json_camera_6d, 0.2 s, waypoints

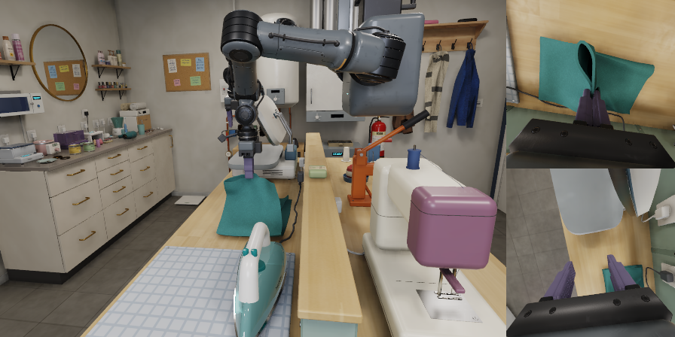R -61 -194 1359, 7 87 49, 99 1 -17, 60. L -13 21 1093, 4 97 24, 16 -25 95, 5. Base. Camera 452, -3 -97 -25
{"right": {"position": [-0.061, -0.194, 1.359], "rotation": [0.156, -0.492, 0.857, 0.985, 0.012, -0.172], "gripper": 0.060}, "left": {"position": [-0.013, 0.021, 1.093], "rotation": [-0.986, 0.000, 0.169, 0.164, -0.248, 0.955], "gripper": 0.005}, "base": [0.000, 0.000, 0.000]}

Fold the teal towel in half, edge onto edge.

{"right": {"position": [-0.061, -0.194, 1.359], "rotation": [0.156, -0.491, 0.857, 0.985, 0.012, -0.172], "gripper": 0.060}, "left": {"position": [-0.010, 0.026, 1.107], "rotation": [-0.986, -0.002, 0.169, 0.164, -0.252, 0.954], "gripper": 0.000}, "base": [0.000, 0.000, 0.000]}
